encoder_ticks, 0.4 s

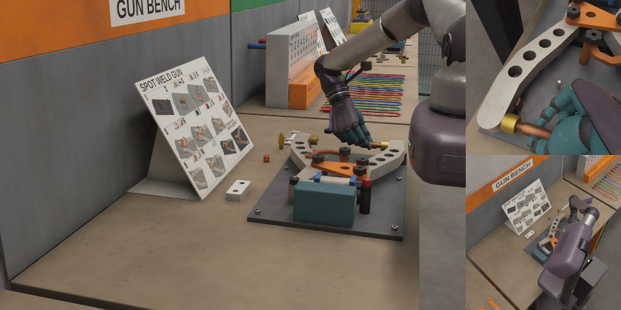R joints 77 81 44 56 -49 95 -112, 262 -446 52, -53 -23 -81, -2 97 -26, 7, tips 17 28 124, 16 55 125, 7 45 63, -10 43 56, -22 42 51. Torso joints 804. Base. Camera 160 962 487, 31 -90 -32, -95 -32 -1
2923,2975,2548,2688,1496,3133,773,7,17,28,124,16,55,125,7,45,63,-10,43,56,-22,42,51,804,0,0,2048

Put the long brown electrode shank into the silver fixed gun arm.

2931,2971,2547,2699,1495,3129,772,0,20,47,119,21,35,116,7,45,63,-10,43,57,-22,42,51,804,0,0,2048
